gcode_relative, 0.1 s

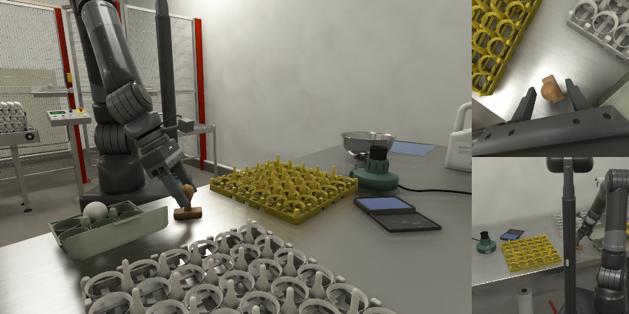R 402 310 53, 2 48 -88, 100 -5 -1, 60. Camera 951 438 276, -97 -3 -24, -3 100 -1

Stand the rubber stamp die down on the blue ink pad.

G91 G1 X0.0 Y0.0 Z0.0 A0.0 B0.0 C0.0 S25.7
